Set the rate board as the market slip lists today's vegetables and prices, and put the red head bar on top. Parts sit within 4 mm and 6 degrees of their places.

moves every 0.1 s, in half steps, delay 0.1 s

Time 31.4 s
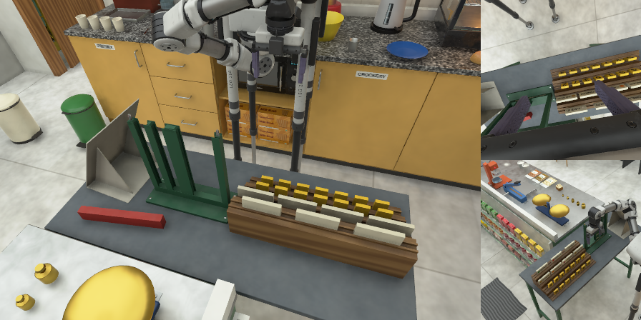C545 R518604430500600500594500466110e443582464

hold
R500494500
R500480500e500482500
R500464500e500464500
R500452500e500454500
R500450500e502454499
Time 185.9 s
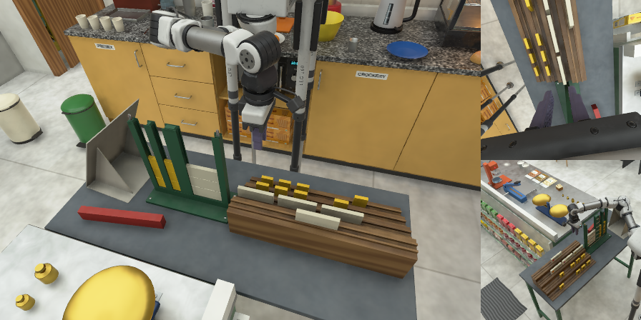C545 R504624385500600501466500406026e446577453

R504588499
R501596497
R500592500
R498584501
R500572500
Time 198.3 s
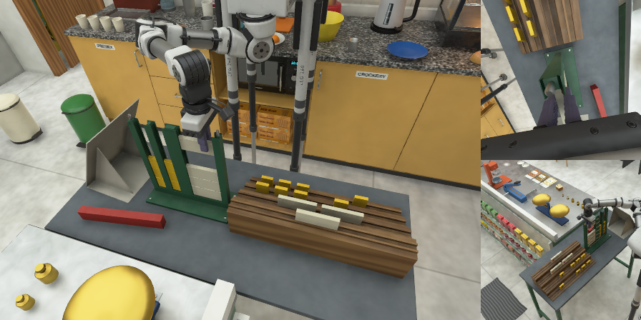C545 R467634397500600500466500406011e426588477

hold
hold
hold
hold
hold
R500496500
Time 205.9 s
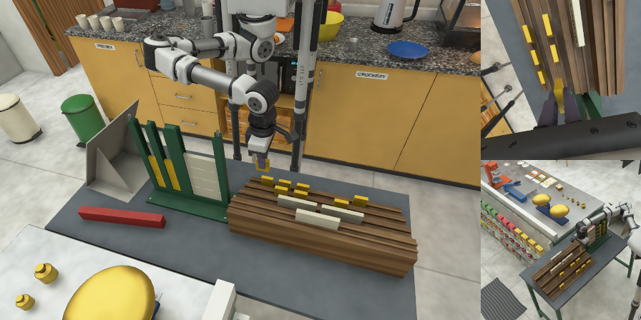C545 R506654399500600500466500406011e436594456

R499392503
R500396500
R496406499
R490416501
R480424503
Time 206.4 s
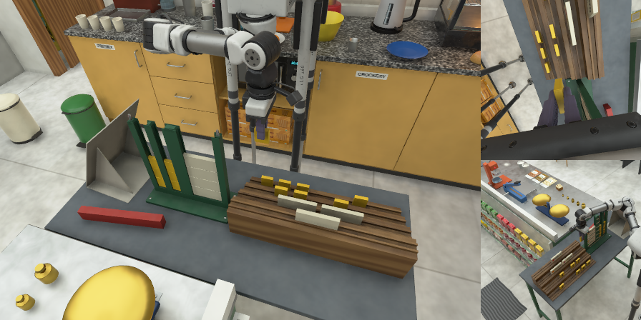C545 R505626400500600500466500406011e438582459

R472430503
R463438504
R459446503
R449456505
R441464505
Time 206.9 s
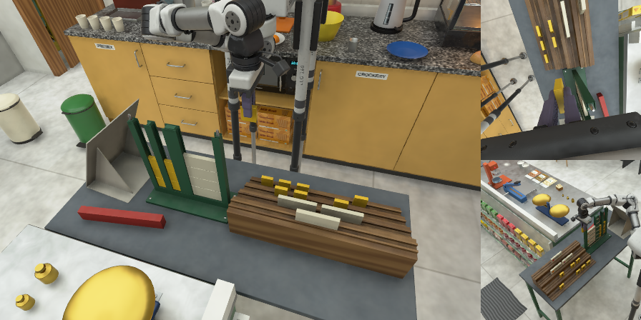C545 R496609401500600500466500406011e438576464

R430472507
R425478509
R415484512
R407490512
R400496515
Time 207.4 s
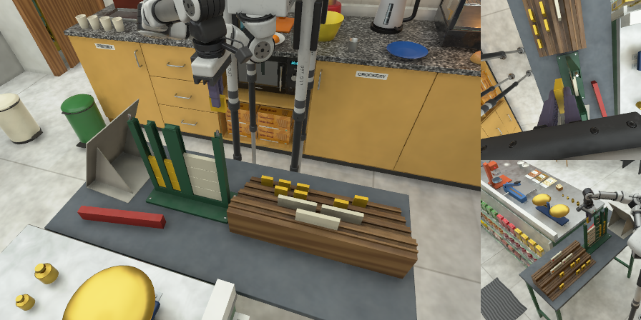C545 R476603403500600500466500406011e432577474

R395500514e481504555
R397500514e488490557
R403498512e490494546
R417500511
R429506509
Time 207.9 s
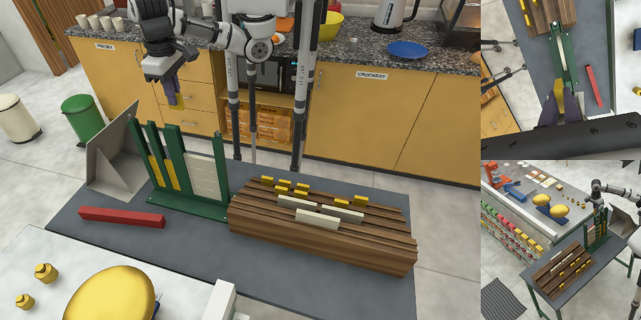C545 R450603407500600500466500406011e428578487

R441512507
R453516505
R465524503e496500520
R475532502e499490523
R485536501e498498518
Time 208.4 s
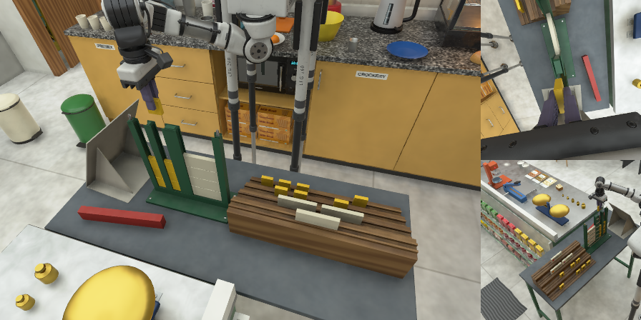C545 R437607408500600501466501406011e425580491

R492536501
R497528499
R500518500
hold
R500502500
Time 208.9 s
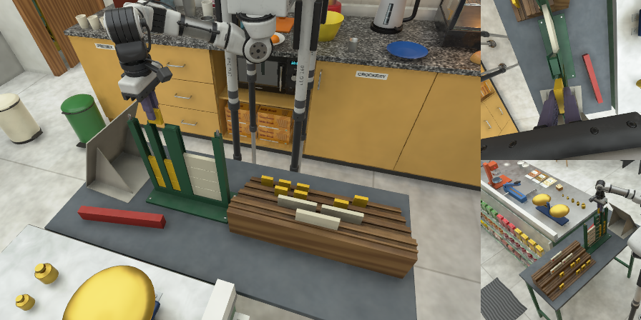C545 R435614408500600500466500406011e424581494

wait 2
R502502499
R504506499
R504508499
R502510499
R500512500
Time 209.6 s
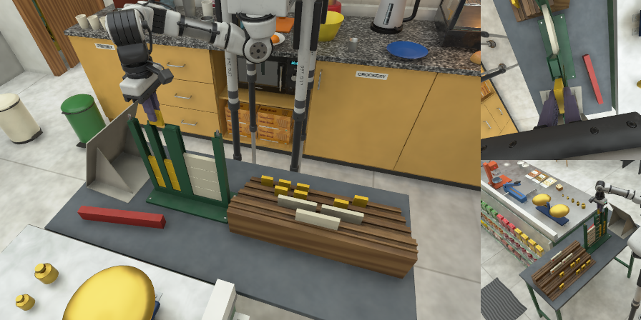C545 R436616408500600500466500406011e424582494

R500512500
R500512500
R500512500
R498514501
R500512500
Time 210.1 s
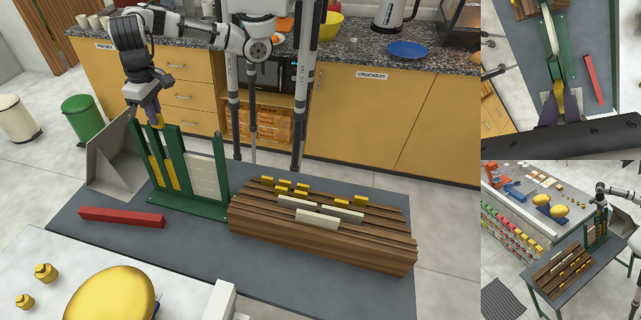C545 R436619408500600501466501406011e424583494

R500512500
R500512500
R500512500
R500510500
R499510498
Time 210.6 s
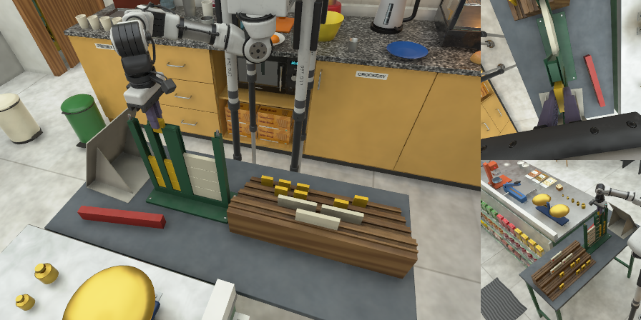C545 R436622408500600500466500406011e423585495

R499512498
R499512498
R499512498
R499512498
R499514498
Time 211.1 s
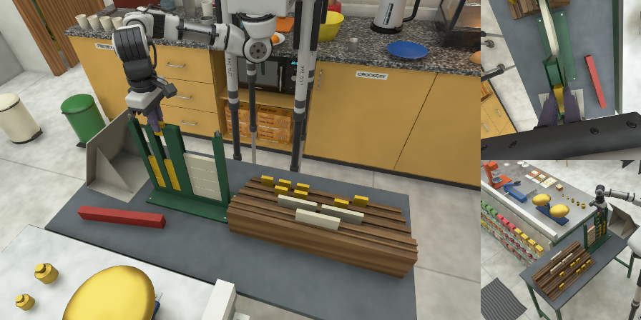C545 R436625408500600501466501406011e423586495

R500514500
R500512500
R502510499
R502510499
R502512499
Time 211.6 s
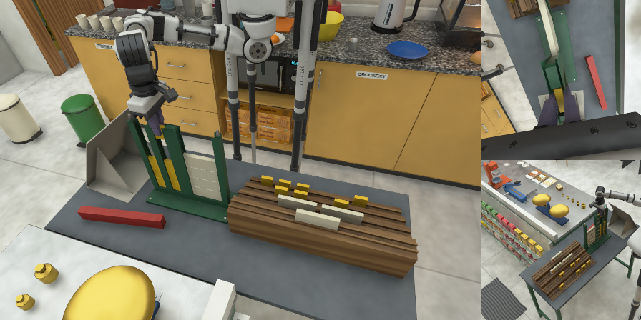C545 R436628408500600500466500406011e422588495

R502512499
R502512499
R502512499
R501512497
R501512497
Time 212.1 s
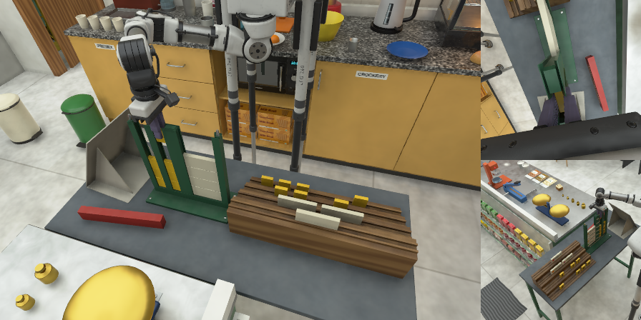C545 R436631408500600500466500406011e422589496

R501512497
R501514497
R501512497
R501508497
hold
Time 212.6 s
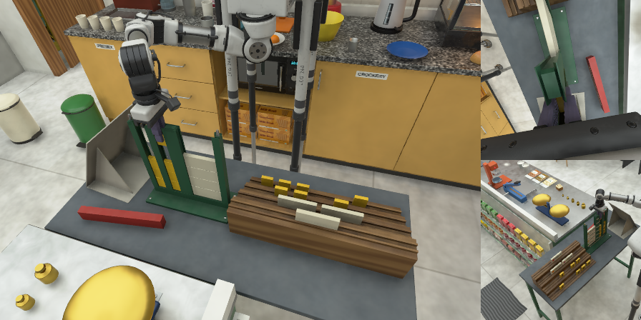C545 R436634408500600500466500406011e421591496

hold
R501502497
R500500500
hold
hold
hold
R500500500500500500515
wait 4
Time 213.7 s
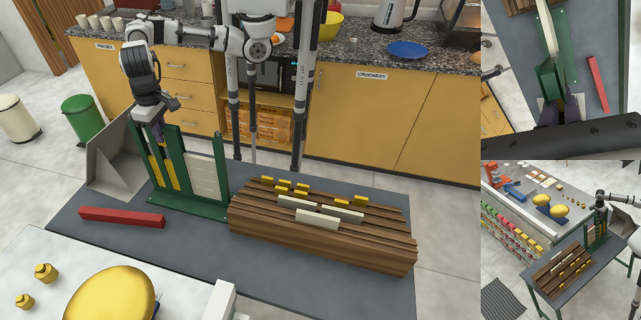C545 R436634408500600500466500406013e421591496

hold
hold
R502496499
R502492499
R499480498
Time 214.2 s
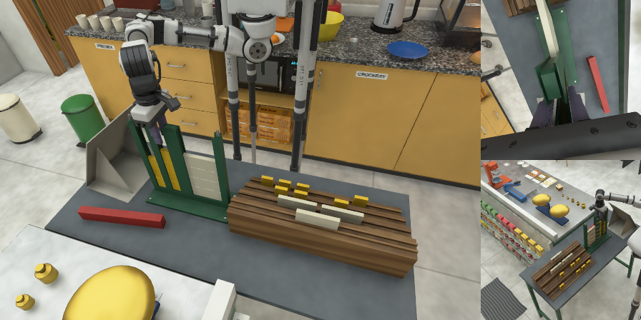C545 R436633408500600500466500406026e421591496

R499466498
R499450498
R500440500
R500442500
R498450501
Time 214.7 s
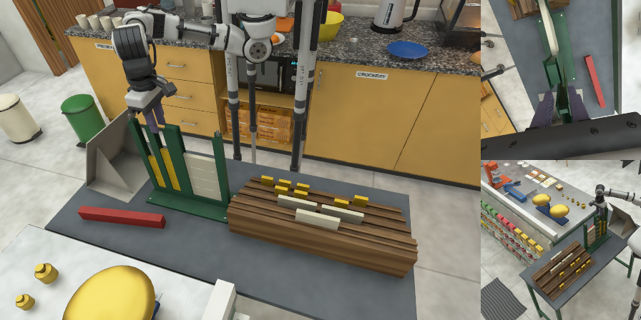C545 R436622408500600500466500406026e423586495

R498464501
R500478500
R500488500
hold
hold
